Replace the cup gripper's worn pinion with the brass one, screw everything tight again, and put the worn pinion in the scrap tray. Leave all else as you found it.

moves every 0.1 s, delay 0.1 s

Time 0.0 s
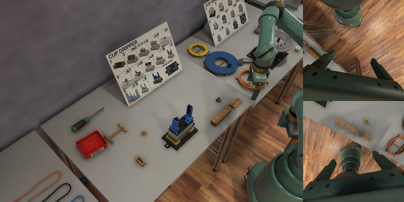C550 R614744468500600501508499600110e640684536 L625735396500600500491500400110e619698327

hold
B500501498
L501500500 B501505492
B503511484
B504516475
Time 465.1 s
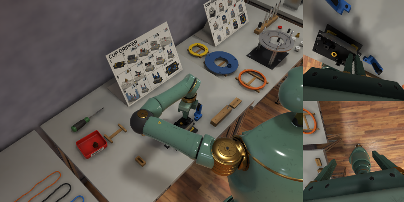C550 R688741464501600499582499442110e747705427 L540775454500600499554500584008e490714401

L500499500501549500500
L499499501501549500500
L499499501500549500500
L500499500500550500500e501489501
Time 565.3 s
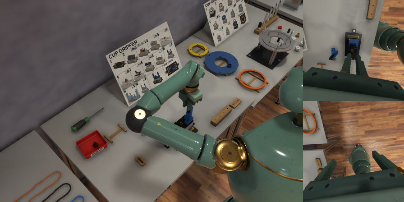C550 R688741464500600499582499442110e747705427 L536746444500600500561500420015e487698392

L454497518500495500515
L452502520500495501500
L454504519500495501500
L460512517500496501500
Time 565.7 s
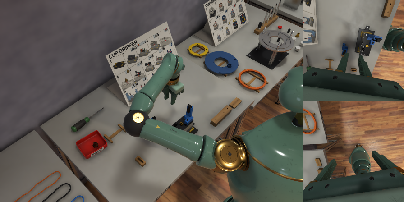C550 R688741464500600499582499442110e747705427 L516744453501600500566500425030e486698388

L468522514500497501500
L480532509501498501500
L490540503
L497541501
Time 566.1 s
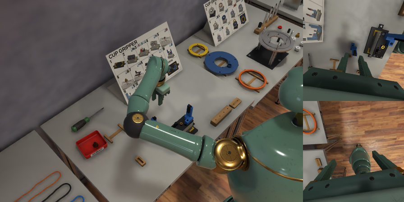C550 R688741464500600499582499442110e747705427 L504755458500600500569500428030e486701389

L500537500
L500526500
L500515500
L500506500
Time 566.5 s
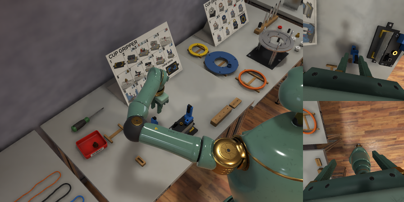C550 R688741464500600499582499442110e747705427 L504769458500600500569500428030e485708389

L500502499
hold
hold
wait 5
L501506499
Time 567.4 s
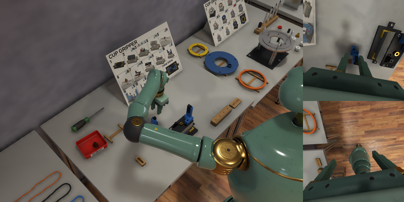C550 R688741464501600499582499442110e747705427 L504771458500600500569500428030e485709389

L501515499
L501527498
L501537497
L500539497
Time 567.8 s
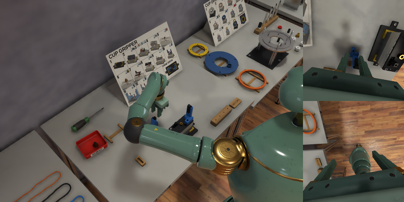C550 R688741464500600499582499442110e747705427 L504777458500600500569500428030e485712389

L499535498
L499523500
L500512501e501502503
L500504500
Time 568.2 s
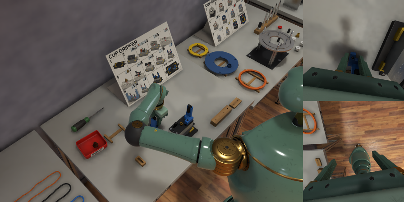C550 R688741464500600499582499442110e747705427 L504792457500600500569500428030e486718391

hold
hold
L500500500500499500470
hold
